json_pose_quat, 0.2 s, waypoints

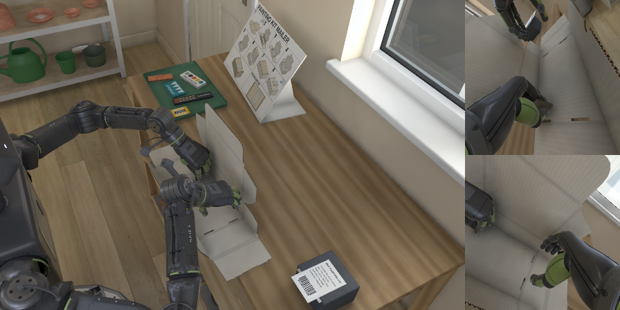R 531 -103 902, 11 11 -99, 99 8 12, 62, tips 15 8 125, 21 86 126, 4 86 125, -12 86 122, -28 88 109. L 560 90 822, 24 0 -97, -40 91 -10, 0, tips 15 -35 122, 21 -47 125, 3 -45 123, -11 -45 120, -23 -46 108. Base. Camera 215 -768 1843, 34 62 -71, 89 -46 2
{"right": {"position": [0.531, -0.103, 0.902], "rotation": [0.003, 0.673, 0.735, 0.080], "gripper": 0.062, "thumb": [0.015, 0.008, 0.125], "index": [0.021, 0.086, 0.126], "middle": [0.004, 0.086, 0.125], "ring": [-0.012, 0.086, 0.122], "little": [-0.028, 0.088, 0.109]}, "left": {"position": [0.560, 0.090, 0.822], "rotation": [0.118, -0.211, 0.970, -0.026], "gripper": 0.000, "thumb": [0.015, -0.035, 0.122], "index": [0.021, -0.047, 0.125], "middle": [0.003, -0.045, 0.123], "ring": [-0.011, -0.045, 0.120], "little": [-0.023, -0.046, 0.108]}, "base": [0.000, 0.000, 0.000]}

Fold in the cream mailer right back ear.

{"right": {"position": [0.545, -0.194, 0.882], "rotation": [-0.002, 0.659, 0.744, 0.113], "thumb": [0.015, 0.007, 0.124], "index": [0.021, 0.085, 0.125], "little": [-0.027, 0.088, 0.109]}, "left": {"position": [0.561, 0.092, 0.805], "rotation": [0.103, -0.212, 0.972, -0.020], "thumb": [0.019, -0.065, 0.108], "index": [0.019, -0.028, 0.114], "middle": [0.005, -0.037, 0.119], "ring": [-0.011, -0.043, 0.120], "little": [-0.027, -0.048, 0.109]}}
